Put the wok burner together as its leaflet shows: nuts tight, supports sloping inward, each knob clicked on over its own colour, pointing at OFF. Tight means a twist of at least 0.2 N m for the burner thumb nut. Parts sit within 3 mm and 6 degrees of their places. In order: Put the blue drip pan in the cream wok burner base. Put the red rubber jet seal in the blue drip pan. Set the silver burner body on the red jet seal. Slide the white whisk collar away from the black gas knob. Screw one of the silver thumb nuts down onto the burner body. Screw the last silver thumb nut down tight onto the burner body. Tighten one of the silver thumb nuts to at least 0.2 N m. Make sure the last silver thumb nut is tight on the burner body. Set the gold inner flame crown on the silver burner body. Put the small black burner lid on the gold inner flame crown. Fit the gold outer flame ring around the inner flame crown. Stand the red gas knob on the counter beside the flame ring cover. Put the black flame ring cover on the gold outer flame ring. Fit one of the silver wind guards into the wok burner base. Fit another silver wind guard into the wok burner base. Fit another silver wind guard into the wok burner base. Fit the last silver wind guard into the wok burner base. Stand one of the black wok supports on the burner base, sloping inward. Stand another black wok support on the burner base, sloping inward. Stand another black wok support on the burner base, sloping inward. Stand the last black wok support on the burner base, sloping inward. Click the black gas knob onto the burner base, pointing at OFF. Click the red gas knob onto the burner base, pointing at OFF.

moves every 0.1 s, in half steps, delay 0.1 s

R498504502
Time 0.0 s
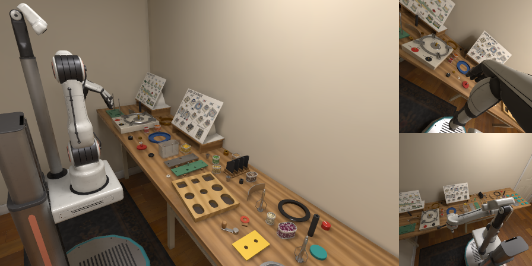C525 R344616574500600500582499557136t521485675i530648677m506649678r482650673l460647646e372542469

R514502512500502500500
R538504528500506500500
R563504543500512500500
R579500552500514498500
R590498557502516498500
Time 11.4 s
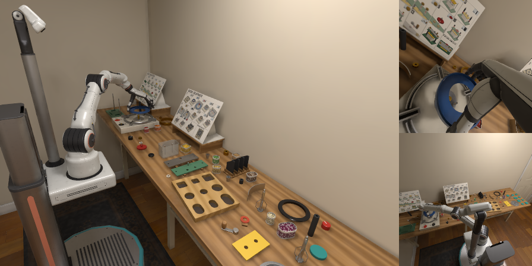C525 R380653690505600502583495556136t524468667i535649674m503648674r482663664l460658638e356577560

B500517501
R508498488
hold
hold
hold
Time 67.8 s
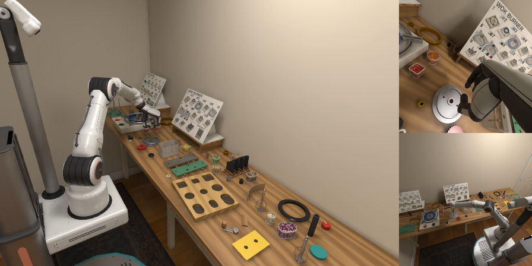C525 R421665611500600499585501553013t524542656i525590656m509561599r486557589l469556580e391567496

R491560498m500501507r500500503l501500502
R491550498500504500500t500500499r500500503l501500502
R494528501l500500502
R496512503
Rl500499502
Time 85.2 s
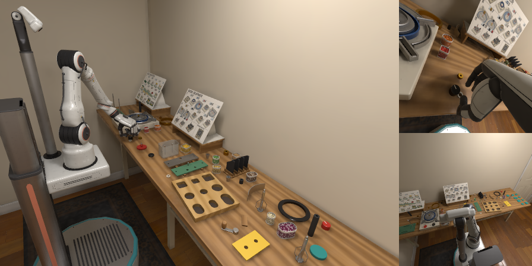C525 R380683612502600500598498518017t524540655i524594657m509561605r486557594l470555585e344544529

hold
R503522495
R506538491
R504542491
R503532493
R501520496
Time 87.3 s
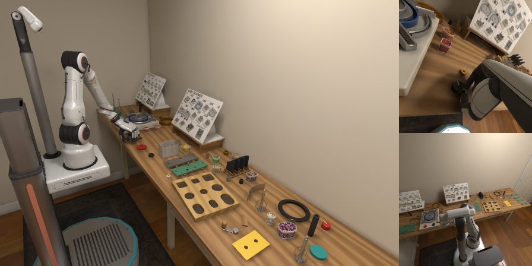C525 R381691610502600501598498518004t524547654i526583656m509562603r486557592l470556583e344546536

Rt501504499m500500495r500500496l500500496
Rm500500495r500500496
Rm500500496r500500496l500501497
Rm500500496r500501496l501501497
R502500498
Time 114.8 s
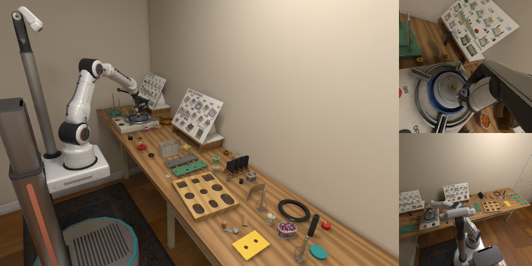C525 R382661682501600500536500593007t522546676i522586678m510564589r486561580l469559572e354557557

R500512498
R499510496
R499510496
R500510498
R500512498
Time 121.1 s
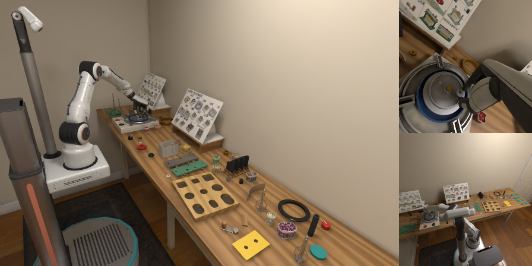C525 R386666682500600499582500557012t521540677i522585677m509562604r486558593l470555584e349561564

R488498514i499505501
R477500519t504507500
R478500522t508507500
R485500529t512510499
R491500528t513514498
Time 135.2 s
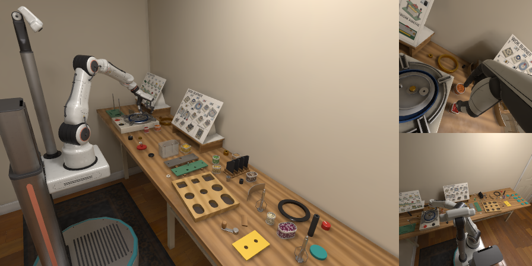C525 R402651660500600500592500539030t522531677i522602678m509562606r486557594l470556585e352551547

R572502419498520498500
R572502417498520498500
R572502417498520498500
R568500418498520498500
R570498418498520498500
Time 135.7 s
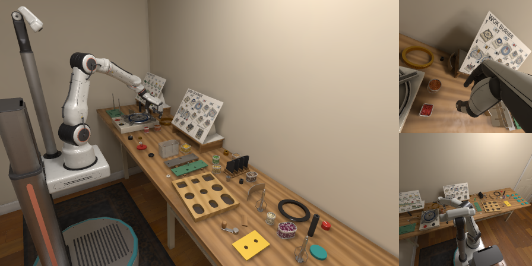C525 R423651638500600501598500521030t522531677i522602678m509562606r486557594l470556585e354548537

R572498417500520498500
R572500419498520498500
R572502419498520498500
R572504419500520498500
R570512416498520498500
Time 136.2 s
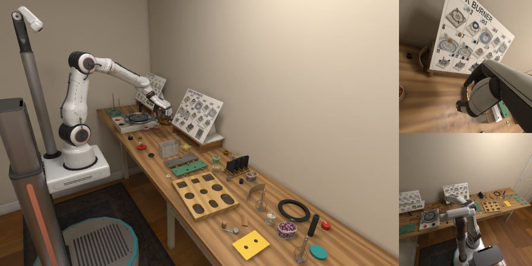C525 R442649617500600500600500503030t522531677i522602678m509562606r486557594l470556585e357546530

R572510415498520498500
R572508415500520498500
R572508415500520498500
R569508420498520498500
R571510420498520498500
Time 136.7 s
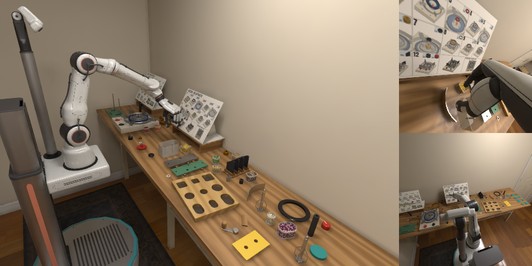C525 R462649594500600501599501484030t522531677i522602678m509562606r486557594l470556585e360546527

R572512419498520498500
R572510419497520496500
R571508422497520496500
R571506422500520498500
R572506417498520498500
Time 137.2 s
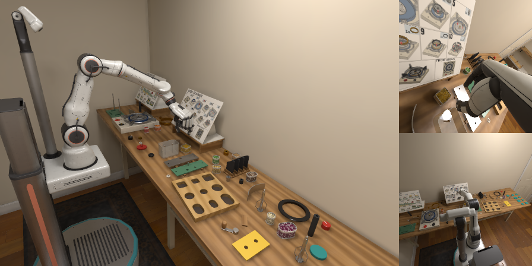C525 R482649572500600500594500466030t522531677i522602678m509562606r486557594l470556585e368548526

R572508419498520498500
R573504421498520498500
R573502421499520496500
R573504421499520496500
R573504421498520498500
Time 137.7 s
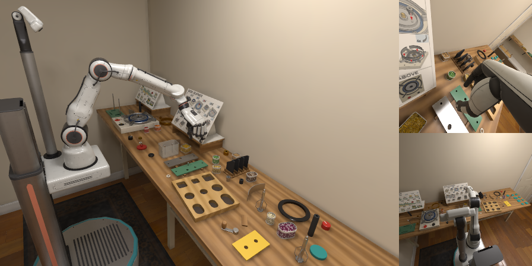C525 R504650548499600500585501447030t522531677i522602678m509562606r486557594l470556585e383554525

R573504421498520498500
R571502420499520496500
R569500420499518496500
R571500420498520498500
R571504422498520498500
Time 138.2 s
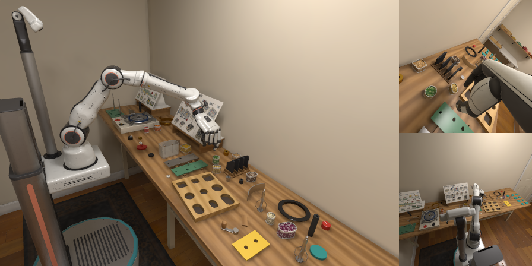C525 R521650529500600500575501434030t522531677i522602678m509562606r486557594l470556585e396561522

R571504422500520498500
R569506422499518496500
R565522425497518496500
R559546434498516498500
R539574456500510498500
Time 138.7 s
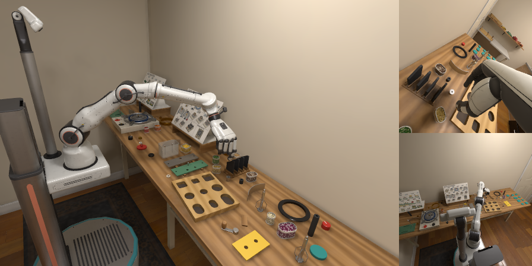C525 R541652507499600500561500421030t522531677i522602678m509562606r486557594l470556585e414579518

R516590479
R503578495
R498554502497500496500
R495528505
hold
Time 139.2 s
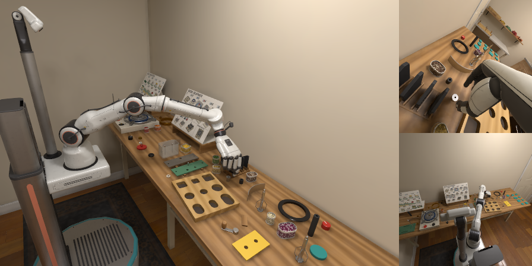C525 R547671500500600500558500418030t522531677i522602678m509562606r486557594l470556585e421591516

hold
R498498500
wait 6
R496500501
hold
R496500503
hold
hold
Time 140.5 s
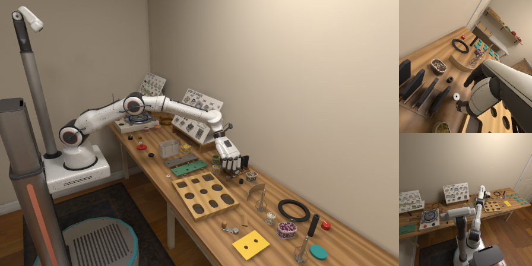C525 R546672501500600499558499418030t522531677i522602678m509562606r486557594l470556585e421590516

R499518504
R501534508
R503540506
R502532502
R498528500
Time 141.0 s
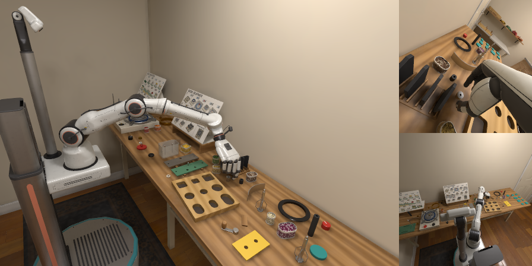C525 R547678502500600499558499418030t522531677i522602678m509562606r486557594l470556585e423593517

R496524501
R498514502
hold
hold
hold
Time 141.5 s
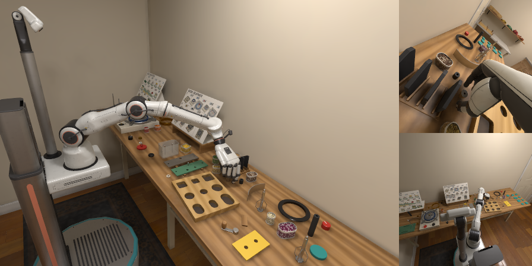C525 R548683503500600499558499418030t522531677i522602678m509562606r486557594l470556585e424595517

R496500499t500507500i500495500
hold
Rt500506500
Rt499505500i499495500
Rt499504500
Rt500505500i500495500
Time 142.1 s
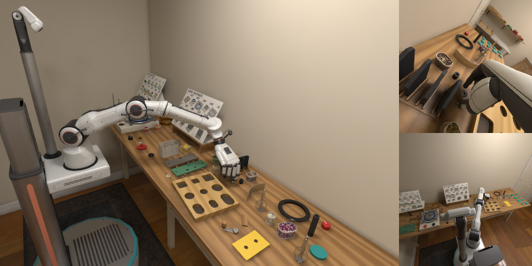C525 R547683502500600499558499418020t522539677i522597678m509562606r486557594l470556585e423595517

Rt500505500i500494500
Rt500505500i500494500
Rt500505500i500494500
Rt500505500i500494500
Rt500504499i500496499
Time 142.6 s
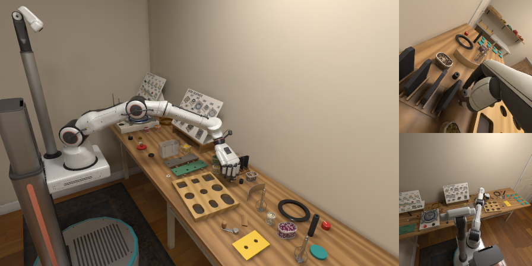C525 R547683502500600499558499418009t521545677i522589679m509562606r486557594l470556585e423595517

Rt501510497i502490497m500500496r500501497l501500497
Rt502517494i503484494r500500496l501501496
Rt502518494i503483494m500500495r500500496
Rt502519494i502482494m500500495r500500496l501501496
Rr500500496
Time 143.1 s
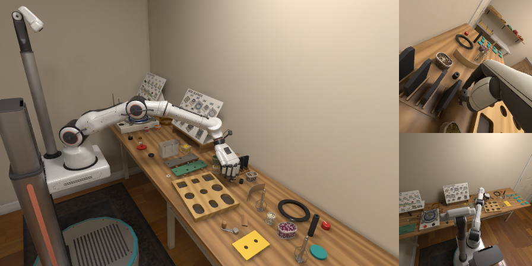C525 R547683502500600499558499418007t521546676i523587678m509562601r486557590l470556581e423595517

Rm500500496r500501496l500501497
Rm500500496r500501496l500501497
hold
R498484500m500500496r499501496l500501497
R500456500
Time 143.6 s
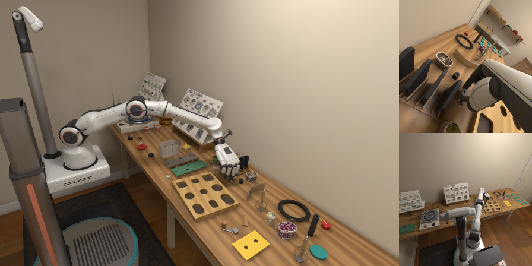C525 R547683502500600499558499418007t521547676i522587678m509563595r486558584l470558576e423595517

R498424500m500500496r499501497l500501497
R496402501
R491394504m500501497r500502499
R484392513500496502500
R469408530500488502500
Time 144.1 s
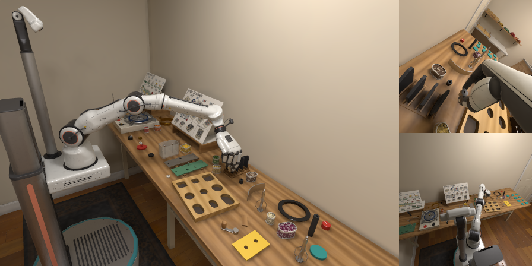C525 R547663503501600499558499418007t521547676i522587678m509563590r486559580l469559572e420589517

R447434553500482500500i503483495r500502499
R430464570500478500500
R425484579500476502500
R426494581500474502500
R426498581500474502500
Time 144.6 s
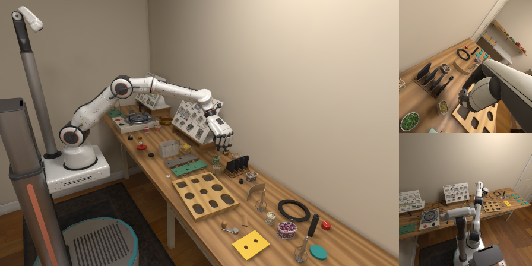C525 R533647517501600499571499429007t521547676i522587678m509564589r486561579l469559572e405568520

R426498581500476502500
R426500583502474502500
R426500585502474502500
R425500587502474502500
R424500585500474502500
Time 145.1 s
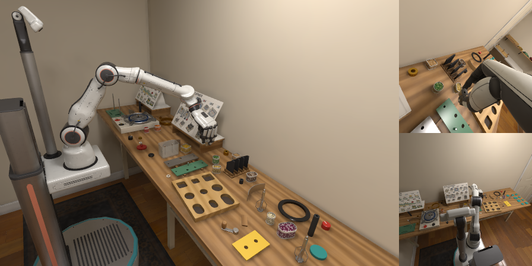C525 R514647540501600499586499449007t521547676i522587678m509564589r486561579l469559572e387555523

R426500581500474502500
R426502581502474502500
R428502581502474502500t503518495i502482494
R426502581502474502500
R426502583502474502500
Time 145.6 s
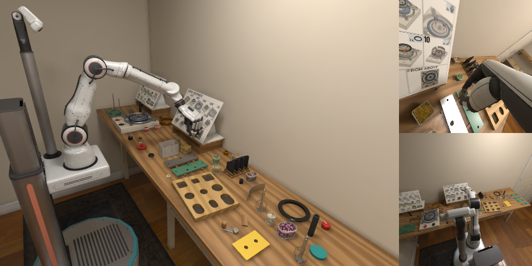C525 R493647563502600499596498471007t521547676i522587678m509564589r486561579l469559572e372549524

R428502581503474504500
R425502579501474504500
R425500579500474502500
R425500579502474502500
R425502579502474502500
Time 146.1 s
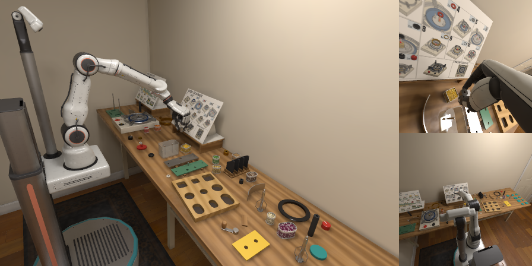C525 R473647585501600499600499496007t521547676i522587678m509564589r486561579l469559572e362546524

R427504579503474504500
R428502583503474504500
R428510583502474502500
R429512580502474502500
R428508581502474502500
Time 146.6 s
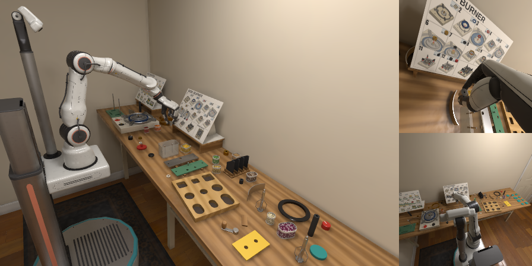C525 R453646608502600499598499520007t522547677i522587678m509564589r486561579l469559572e357545525

R428508583502474502500
R429508580502474502500
R429510580501472504500
R428510581501474504500
R428510581502474502500
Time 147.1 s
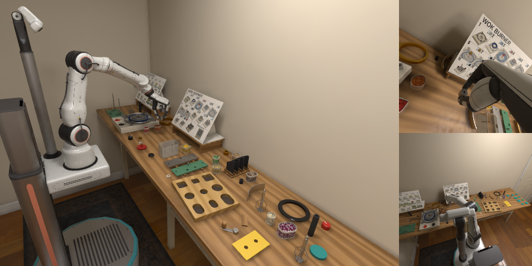C525 R433646630501600499590499544007t522547677i522587678m509564589r486561579l469559572e355545529

R427510579502474502500
R427510579502474502500
R428508581502474502500
R430508582502474502500
R432500584504474501500
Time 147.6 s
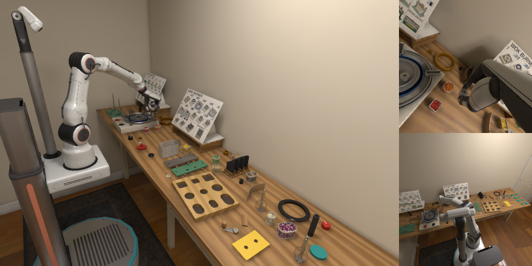C525 R413648652501600499577500564007t522547677i522587678m509564589r486561579l469559572e354548538

R431500580504474501500
R429500578502474502500
R427500579502474502500
R428502581503474504500
R428504581503474504500
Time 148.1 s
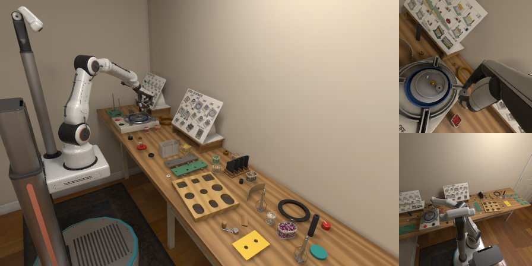C525 R393648674501600499559500581007t522547677i522587678m509564589r486561579l469559572e353552549

R429502580502474502500
R435512575504476501500
R443530566504478501500
R458546546504484501500
R481548520
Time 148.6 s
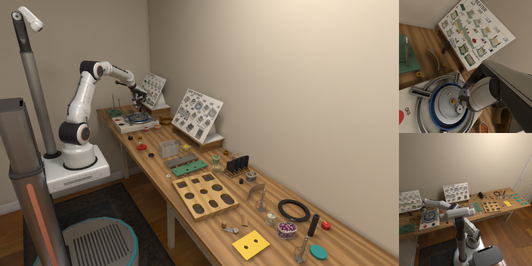C525 R375651695501600499538501593007t522547677i522587678m509564589r486561579l469559572e351561564

R498538502
R504518497
hold
hold
hold
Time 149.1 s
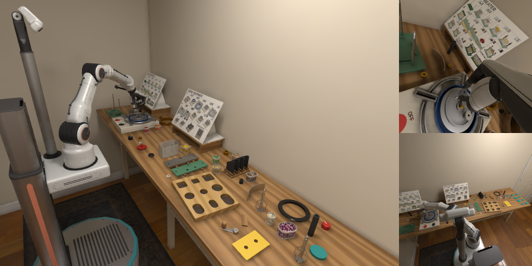C525 R372659698501600501536499593007t522547677i522587678m509564589r486561579l469559572e351564567

hold
hold
R501500494
hold
R501500496
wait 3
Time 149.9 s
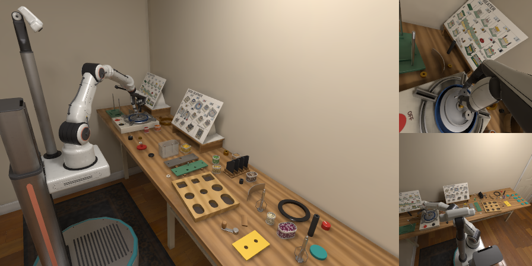C525 R373659698500600501536499593007t522547677i522587678m509564589r486561579l469559572e351564567

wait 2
R499500496
R497504494
R497508493502500498500
R495510493504500497500
R495508493
R497510494
R499512496
